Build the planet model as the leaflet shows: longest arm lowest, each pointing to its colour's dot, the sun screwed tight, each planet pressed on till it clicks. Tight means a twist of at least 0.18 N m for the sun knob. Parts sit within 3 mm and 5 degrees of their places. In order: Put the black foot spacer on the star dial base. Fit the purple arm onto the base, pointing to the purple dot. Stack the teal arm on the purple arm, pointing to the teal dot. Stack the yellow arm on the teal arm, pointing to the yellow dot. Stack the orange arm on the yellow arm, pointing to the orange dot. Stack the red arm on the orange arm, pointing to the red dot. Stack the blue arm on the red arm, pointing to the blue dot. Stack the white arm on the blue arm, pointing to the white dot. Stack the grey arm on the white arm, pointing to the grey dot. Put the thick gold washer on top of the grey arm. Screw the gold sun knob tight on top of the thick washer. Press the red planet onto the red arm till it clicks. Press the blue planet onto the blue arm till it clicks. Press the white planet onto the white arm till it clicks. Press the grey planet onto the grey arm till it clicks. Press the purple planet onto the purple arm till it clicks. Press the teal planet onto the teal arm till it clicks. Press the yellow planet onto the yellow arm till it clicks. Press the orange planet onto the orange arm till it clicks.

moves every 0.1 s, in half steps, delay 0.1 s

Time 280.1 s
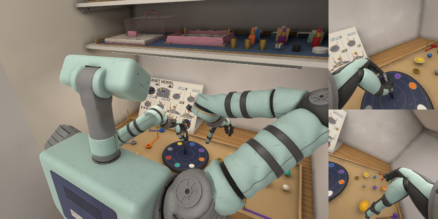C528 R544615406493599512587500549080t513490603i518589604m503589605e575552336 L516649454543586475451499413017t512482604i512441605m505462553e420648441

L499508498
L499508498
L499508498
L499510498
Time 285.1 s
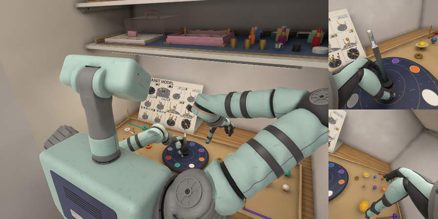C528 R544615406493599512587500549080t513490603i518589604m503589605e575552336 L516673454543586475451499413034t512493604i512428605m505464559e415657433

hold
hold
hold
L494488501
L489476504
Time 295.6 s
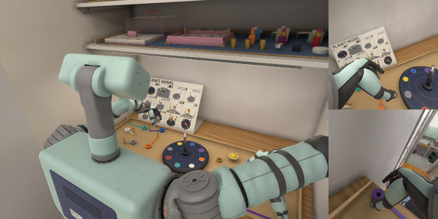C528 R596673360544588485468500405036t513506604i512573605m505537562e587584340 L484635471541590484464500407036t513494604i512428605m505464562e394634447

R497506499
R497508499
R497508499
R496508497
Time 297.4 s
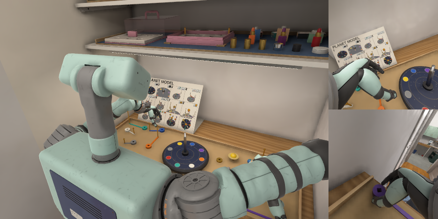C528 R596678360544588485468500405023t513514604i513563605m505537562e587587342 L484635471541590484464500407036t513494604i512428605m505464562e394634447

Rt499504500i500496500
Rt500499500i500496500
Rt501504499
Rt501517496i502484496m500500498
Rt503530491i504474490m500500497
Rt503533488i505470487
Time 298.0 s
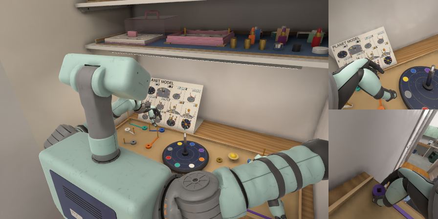C528 R596678360544588485468500405019t513516604i513559605m505537562e587587342 L484635471541590484464500407036t513494604i512428605m505464562e394634447

Rt504534487i506468486m500500497
Ri506468485m500500497
Rt503534486i506467485
Rt503535485i506467484m500500497
Ri506466484
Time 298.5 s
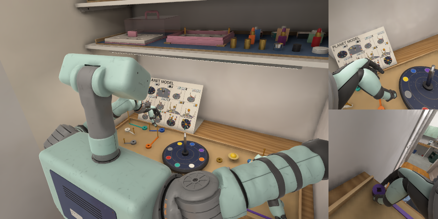C528 R596678360544588485468500405016t513519604i513558605m505537557e587587342 L484635471541590484464500407036t513494604i512428605m505464562e394634447

Rm500500498
R497494499t504535485m500500498
R497488499
R495478503
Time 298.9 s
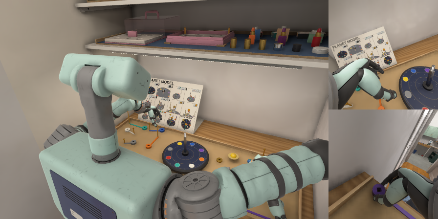C528 R596678360544588485468500405016t512519604i513559605m505537555e587587342 L484635471541590484464500407036t513494604i512428605m505464562e394634447

R492470507m500501499
R490466510500502500500
R487468514498504501500
R488474516
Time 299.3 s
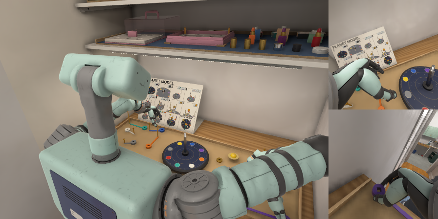C528 R594672362544588485468500405016t512519604i513559605m505538553e586583341 L484635471541590484464500407036t513494604i512428605m505464562e394634447

R490482515500504500500
R491486509
R493490504
R497494502
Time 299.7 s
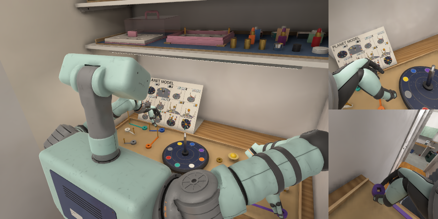C528 R592668365544588483466499406016t512519604i513559605m505538553e586582343 L484635471541590484464500407036t513494604i512428605m505464562e394634447

hold
hold
R493490508500504500500
R490480524500508500500
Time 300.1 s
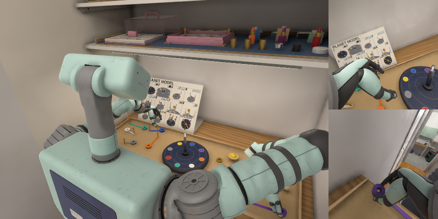C528 R592668366544588483466499406016t512519604i513559605m505538553e585581344 L484635471541590484464500407036t513494604i512428605m505464562e394634447

R484464545500514500500
R477452566501520502500
R472448573501526502500
R470448574503528501500
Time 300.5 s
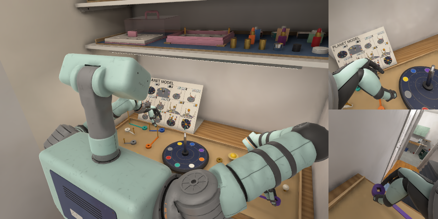C528 R589661375541589479456499410016t512519604i513558605m505538553e583580350 L484635471541590484464500407036t513494604i512428605m505464562e394634447

R471456567502530499500
R469462559500532500500
R470468553501534502500
R470472549503534501500
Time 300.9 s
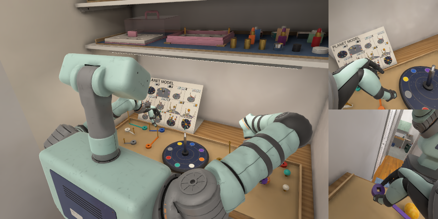C528 R582652391535589470436499423016t512519604i513558605m505538553e577579361 L484635471541590484464500407036t513494604i512428605m505464562e394634447

R470474544503532501500
R472476541502532499500
R475478537502534499500
R477480533501534502500
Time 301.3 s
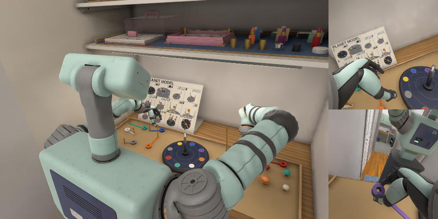C528 R575646402526589463418500442016t512519604i513558605m505538553e573580367 L484635471541590484464500407036t513494604i512428605m505464562e393634447

R477484529501534502500
R479488523502532499500
R482492517502528499500
R485494511501524502500t506535485m500500499
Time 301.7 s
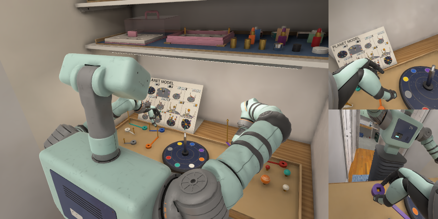C528 R570643409515590458406500465016t512519604i513558605m505538553e572583370 L484635471541590484464500407036t513494604i512428605m505464562e393634447

R489496504501516502500
R493498499502510499500
R495498498
hold
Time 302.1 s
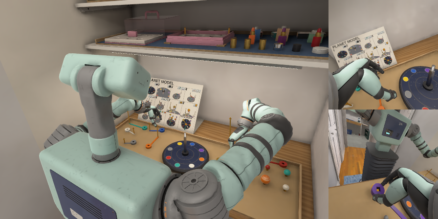C528 R567643411509590457402500478016t515519604i513558605m505538552e573585369 L484635471541590484464500407036t513494604i512428605m505464562e393634447

hold
hold
Rt502535485
R500498496
hold
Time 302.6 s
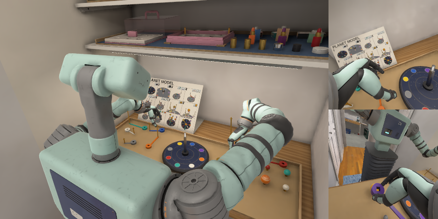C528 R567643411509590457402500479016t515519604i513558605m505538552e573585369 L484635471541590484464500407036t513494604i512428605m505464562e393634447

R500496496
hold
hold
hold
R494494501501506502500
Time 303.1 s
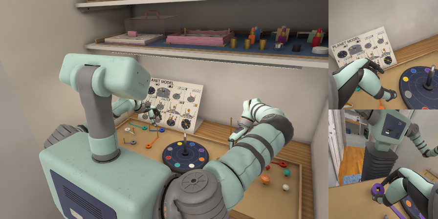C528 R567643411509590457402500479016t515519604i513558605m505538552e573585369 L484635471541590484464500407036t513494604i512428605m505464562e393634447

R489490509503512501500
R479486521507522501500t501535485
R471482530510532501500
R465482536510536501500
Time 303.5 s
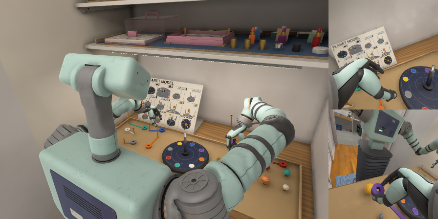C528 R564641415503591459400500491016t514519604i513558605m505538552e573585368 L484635471541590484464500407036t513494604i512428605m505464562e393634447

R461482538509536500500
R460484536509536500500
R459488537509536500500
R457488538509536500500
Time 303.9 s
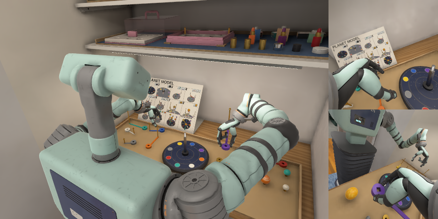C528 R556638424494594466402500518016t512519604i513558605m505538552e575587366 L484635471541590484464500407036t513494604i512428605m505464562e393634447

R454490541509536500500
R452492541508536498500
R449494540508538498500
R447494541508538498500
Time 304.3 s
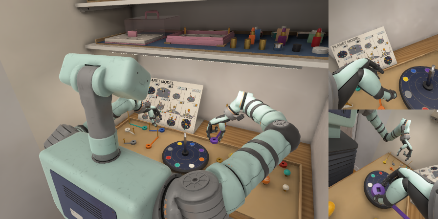C528 R546637434487595473410500544016t512519604i513558605m505538552e576588365 L484635471541590484464500407036t513494604i512428605m505464562e393634447

R445494540508536498500
R445494540507536496500
R445494540507538496500
R443496541507538496500
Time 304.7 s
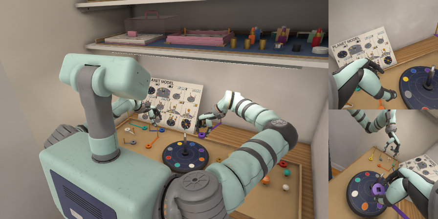C528 R534636444484597481426500567016t512519604i513558605m505538552e575588366 L484635471541590484464500407036t513494604i512428605m505464562e393634447

R442500539505536497500
R446502535503530498500
R453504531503526498500
R466504521503518498500
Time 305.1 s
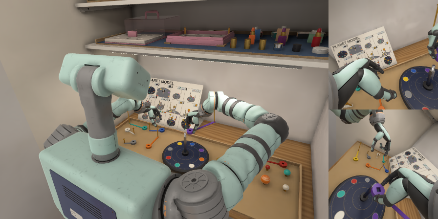C528 R522637453482598488445500584016t512519604i513558605m505538552e571586371 L484635471541590484464500407036t513494604i512428605m505464562e393634447

R478502510503510498500
R490500503502506499500
hold
Rt506535485
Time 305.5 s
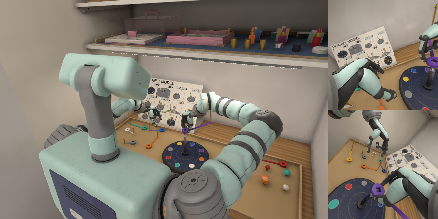C528 R518638456482598490452500588016t512519604i513558605m505538552e568584374 L484635471541590484464500407036t513494604i512428605m505464562e393634447

R500496496
hold
hold
R500496496499502503500
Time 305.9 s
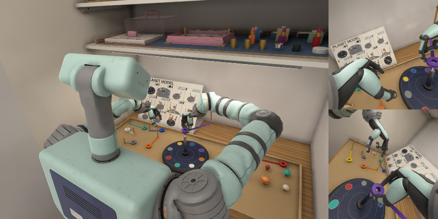C528 R518638456482598491452499588016t514519604i513558605m505538552e568584374 L484635471541590484464500407036t513494604i512428605m505464562e393634447

R500496496497504506500
R500498496496506509500
R500498496496508509500
R500498496496508509500
